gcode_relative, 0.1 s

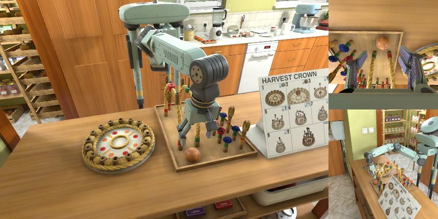R 834 -14 128, -17 0 -99, 0 -100 0, 82. Base. Camera 1245 -202 522, -82 17 -54, 23 97 -4

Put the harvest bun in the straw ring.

G91 G1 X-1.3 Y-0.1 Z-11.8
